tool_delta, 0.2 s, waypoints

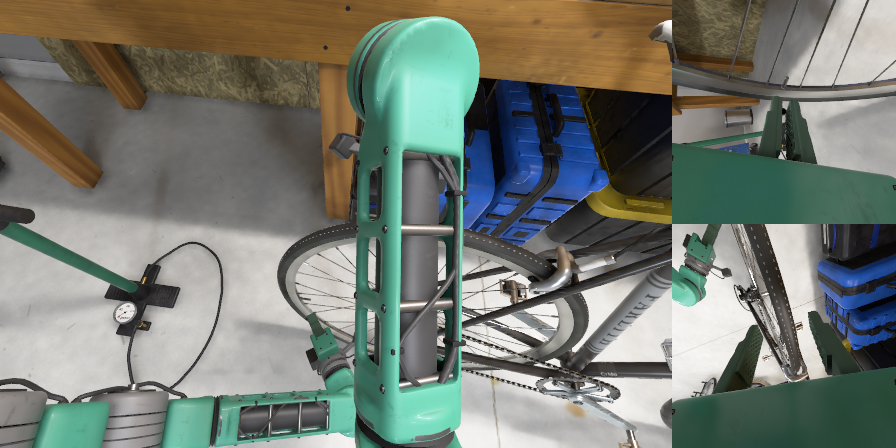R 102 401 227, 19 98 8, 20 -12 97, 60. L -64 810 158, -40 42 81, 16 91 -39, 7. Base. Camera 1096, 0 89 46, 100 0 0

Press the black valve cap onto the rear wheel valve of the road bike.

R501499504500500500500 L500504502500500500493
